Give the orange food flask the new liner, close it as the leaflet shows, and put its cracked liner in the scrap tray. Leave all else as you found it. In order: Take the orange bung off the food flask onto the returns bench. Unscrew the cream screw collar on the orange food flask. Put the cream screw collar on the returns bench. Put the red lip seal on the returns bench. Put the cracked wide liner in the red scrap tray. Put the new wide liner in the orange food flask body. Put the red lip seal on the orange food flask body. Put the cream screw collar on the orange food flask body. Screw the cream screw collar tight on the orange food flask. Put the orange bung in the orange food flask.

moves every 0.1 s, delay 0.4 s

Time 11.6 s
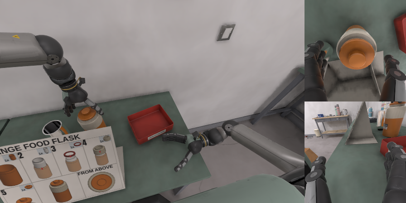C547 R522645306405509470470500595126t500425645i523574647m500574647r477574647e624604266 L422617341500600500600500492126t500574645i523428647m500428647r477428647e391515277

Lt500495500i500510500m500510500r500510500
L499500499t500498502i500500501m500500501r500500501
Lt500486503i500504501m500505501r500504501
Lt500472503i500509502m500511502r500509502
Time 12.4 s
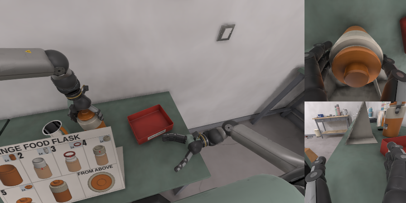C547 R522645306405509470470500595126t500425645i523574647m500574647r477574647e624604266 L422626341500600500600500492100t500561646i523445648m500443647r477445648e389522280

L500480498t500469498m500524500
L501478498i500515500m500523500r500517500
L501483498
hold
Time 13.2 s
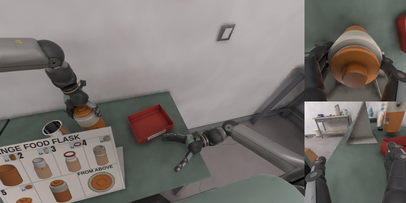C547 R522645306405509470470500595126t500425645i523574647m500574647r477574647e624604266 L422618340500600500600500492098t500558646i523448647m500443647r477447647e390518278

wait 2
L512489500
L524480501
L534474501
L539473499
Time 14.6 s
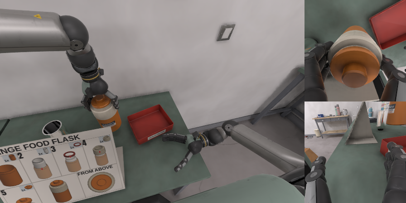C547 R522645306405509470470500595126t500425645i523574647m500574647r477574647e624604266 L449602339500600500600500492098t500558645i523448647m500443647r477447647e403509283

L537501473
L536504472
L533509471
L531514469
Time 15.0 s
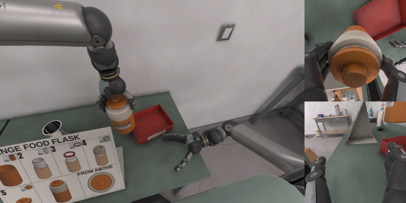C547 R522645306405509470470500595126t500425645i523574647m500574647r477574647e624604266 L468597333500600500600500492098t500558645i523448647m500443647r477447647e412506285

L529519468
L526522468
L521525469
L517529469
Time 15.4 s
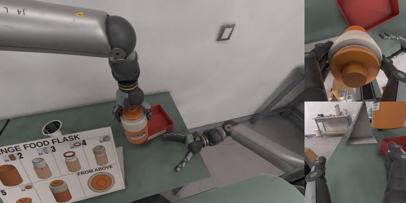C547 R521645306405509470470500595126t500425645i523574647m500574647r477574647e624604266 L484600322500600500600500492098t500558645i523448647m500443647r477447647e420506288

L514532472
L510532478e518518510
L505527486e514515508
L501521493500501500500t500479501i500510500m500516501r500511500e508512506
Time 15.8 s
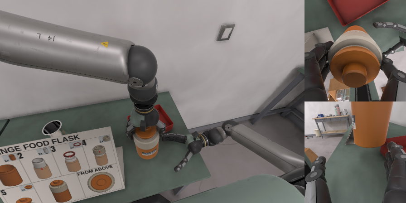C547 R521645306405509470470500595126t500425645i523574647m500574647r477574647e623604266 L495610308500600500600500492098t500558645i523448647m500443647r477447647e427512294

L499512497t500493501i500503500m500505501r500504500
L499506498500500500500t500501500i500500501m500500501r500500501
Li500499500m500499500r500499500
Lt500501500
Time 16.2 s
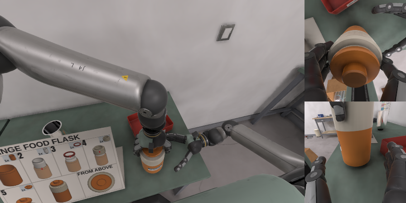C547 R521645306405509470470500595126t500425645i523574647m500574647r477574647e623604266 L500625299500600500600500492098t500558645i523448647m500443647r477447647e434520298

Li500499500m500499500r500499500
Lt500503500i500498500m500498500r500497500
Lt500506500i500491500m500493500r500492500
Lt500510500i500488500m500491500r500489500
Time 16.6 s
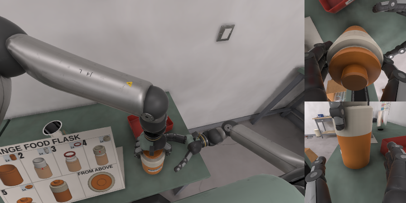C547 R521646306405509470470500595126t500425645i523574647m500574647r477574647e623604267 L501628299499600500600501492102t500560645i523446647m500441647r477445647e435522299

Lr500490500
Lt500504500i500494499m500497500
hold
Lm500501500
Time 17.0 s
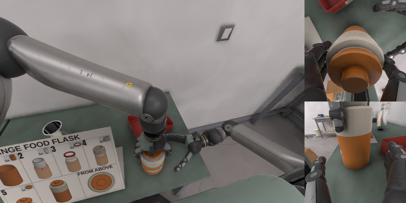C547 R521645306405509470470500595126t500425645i523574647m500574647r477574647e623604266 L501628299500600500600500492110t500564645i523441647m500436647r477440647e435522299

L499498498i500499500r500500499
L499489498
L498479498t500498500i500502500m500502500
L498471498t500495500i500505500m500505500r500503500
L497468499m500505500r500506500
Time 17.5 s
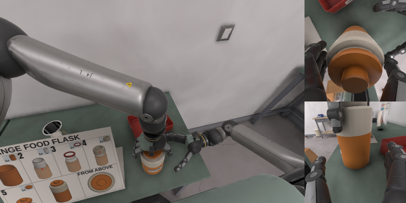C547 R521645306405509470470500595126t500425645i523574647m500574647r477574647e623604266 L501628299500600500600500492120t500569645i523433647m500431646r477432647e435522299

L497471499t500496500i500505500m500505500
L499478498t500497500i500504500m500504500r500505500
L499487499m500503500r500503500
Lt500498500
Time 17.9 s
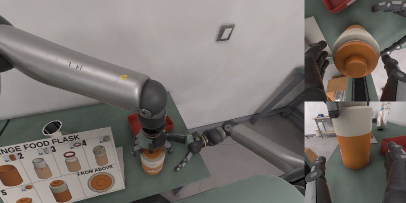C547 R521645306405509470470500595126t500425645i523574647m500574647r477574647e623604266 L500621298500600500600500492116t500568645i523434647m500434647r477433646e433517297

Lt500501500
Lt500496501i500503501m500503501r500504501
Lt500500499i500501500m500501500r500501500
Lt500498500i500501500m500501500r500501500
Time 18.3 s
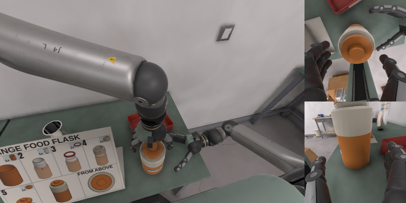C547 R521645306405509470470500595126t500425645i523574647m500574647r477574647e623604266 L500611299500600500600500492107t500563645i523440647m500439647r477439646e430512294

R495500498 Li500499500m500499500r500499500
R486502496
R477504494 Li500499500r500499500
R471504492
R470503491
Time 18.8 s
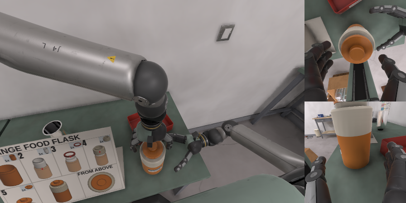C547 R521646306405509470470500595126t500425645i523574647m500574647r477574647e623604266 L500611299500600500600500492103t500562645i523441647m500441647r477442647e430512294

R471503490
R474502491t500503500i500497500m500497500r500497500 L500503499t500496500i500503500m500503500r500503500
R480501494t500507500i500493500m500493500r500493500 L500509500t500493500i500506500m500506500r500507500
R488500496t500510500i500490500m500490500r500490500 L500513500t500490500i500509500m500509500r500510500
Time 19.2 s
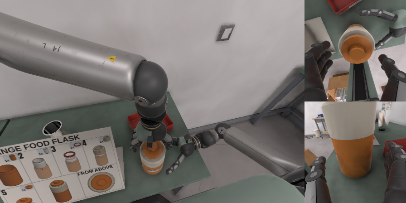C547 R511647304405509470470500595126t500425645i523574647m500574647r477574647e619609266 L500611299500600500600500492104t500562645i523440647m500440647r477441647e431512294

R495500497t500511500i500489500m500489500r500489500 L500512499t500490500i500511500m500511500r500511500
Rt500509500i500489500m500489500r500489500 L499508499t500492500i500511500m500511500r500511500
Rt500508500i500489500m500489500r500489500 Lt500494500i500511500m500511500r500511500
Rt500502500i500489500m500489500r500489500 Lt500499500i500504500m500504500r500505500
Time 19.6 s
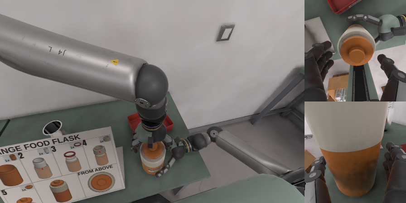C547 R501648301405509470470500595122t500429645i523569647m500569647r477569647e614615265 L500614299499600500600501492097t500558645i523444647m500444647r477445647e431513295

R499499500t500497500i500501500m500501500r500501500 Lt500507500i500505500m500505500r500505500
R499499500500500501500t500508503i500498501m500498501r500498501 Lt500498500i500502500m500503500r500502500
Rt500524503i500492501m500492501r500493501 Lt500483499i500509499m500509499r500508499
Rt500534501i500485501m500485501r500485501 Lt500469496i500514498m500515498r500514498
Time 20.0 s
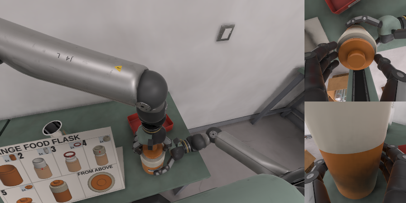C547 R501648300405509470470500595099t500438646i523556647m500556647r477556647e613615265 L500617299500600500600500492078t500551645i523456647m500456647r477457647e432515296

L500499498t500468495i500514498m500517498r500515498
Rt500533497i500481499m500480499r500480499 Lt500468494i500517497m500524496r500517497
R500501500i500480499r500479499 Lt500471495i500516498m500523497r500516498
R500502500 L500495498t500473496i500515498m500522497r500514498
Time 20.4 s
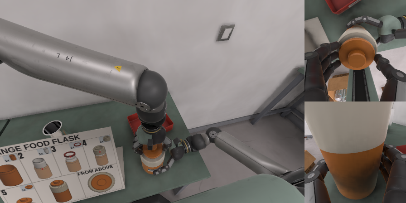C547 R501648300405508470470500595096t500440647i523554648m500554648r477554648e613616265 L500617299500600500600500492075t500549645i523461647m500456647r477462646e432515296

Rt500534498i500482499m500482499r500481499 L500488499t500475496i500513498m500521497r500512498
L500480499t500476497i500512498m500519497
L499476498t500477498m500519498r500511499
R501500499 L499481498i500511499m500518498r500510499
R501499499 L499490499t500478498i500510499
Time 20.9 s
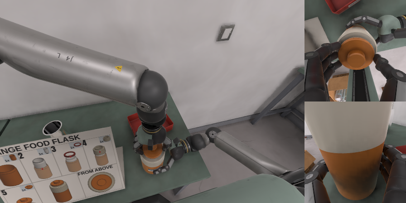C547 R500648300405508470470500595094t500440645i523552647m500552647r477552647e613616265 L500616299499600500600501492073t500548645i523462646m500457647r477464646e432515296

R501498499 Lm500517498
Lr500509499
L500499499
Lt500479498
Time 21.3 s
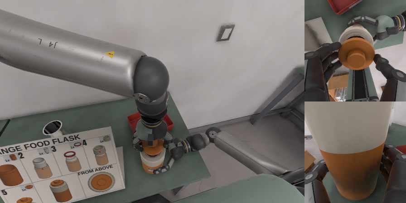C547 R501649301405508470470500595094t500441645i523552647m500553647r477553647e613616265 L500608299500600500600500492074t500548645i523463646m500457647r477464646e430511294

hold
hold
hold
R498498499 L498500499
